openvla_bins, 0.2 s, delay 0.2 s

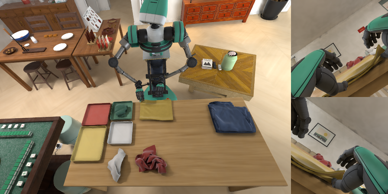R -23 29 1333, 19 97 -17, 0 -18 -98, 40, tips 15 19 124, 21 74 125, 4 74 125, -13 75 122, -27 77 109. L 113 -14 1349, -14 98 -11, 19 14 97, 40, tips 15 -19 124, 21 -74 125, 4 -74 125, -13 -75 122, -27 -77 109. Base. Camera 1108, -9 -61 -79

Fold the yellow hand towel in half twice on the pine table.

128 128 126 137 128 127 106 128 128 128 128 128 128 128 128 128 128 128 128 128 128 128 128 128 128 128 128 128 105 128 128 128 128 128 128 128 128 128 128 128 128 128 128 128 128 128 128
